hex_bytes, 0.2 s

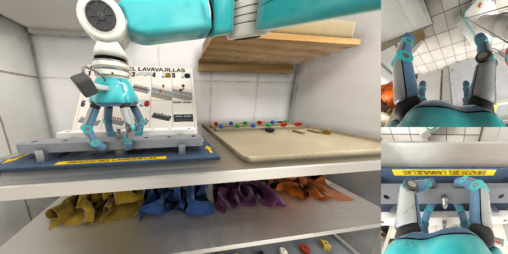R -152 85 262, -2 100 1, -79 -2 61, 53, tips 0 -33 123, 33 0 123, 0 34 123, -33 0 123. L -404 -4 -105, 0 100 0, 83 0 56, 126, tips 0 73 123, 73 0 123, 0 -73 123, -73 0 123. Base. Head -34 12. Camera 124, 0 20 98, 100 0 0

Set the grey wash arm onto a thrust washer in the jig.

8008008008008008008388007C08018418008018008358017C6800801800800800800800800000800800800800800800800800800800800800800800800800800
